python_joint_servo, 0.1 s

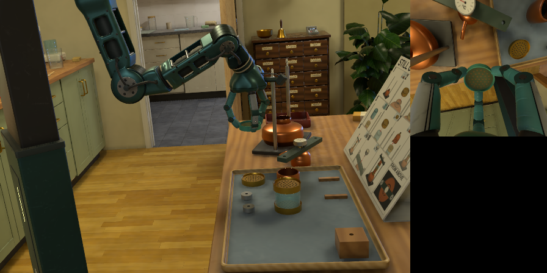R joints 35 7 111 27 -87 142, 415 -175 123, 0 1 -100, -99 -15 0, 52, tips 0 -33 152, 31 18 152, -30 17 152. Torso joints 843. Base. Camera -284 -1184 484, 46 83 -30, 86 -50 -9
arm.servo_j([0.613, 0.122, 1.932, 0.466, -1.520, 2.485])
arm.gripper.move(0.052)
arm.move_thumb(0.000, -0.033, 0.152)
arm.move_index(0.031, 0.018, 0.152)
arm.move_middle(-0.030, 0.017, 0.152)
torso.move(0.843)
base.move(0.000, 0.000, 0.000)

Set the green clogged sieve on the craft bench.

arm.servo_j([0.619, 0.077, 1.800, 0.495, -1.382, 2.354])
arm.gripper.move(0.038)
arm.move_thumb(0.000, -0.013, 0.144)
arm.move_index(0.002, 0.004, 0.138)
arm.move_middle(-0.001, 0.004, 0.140)
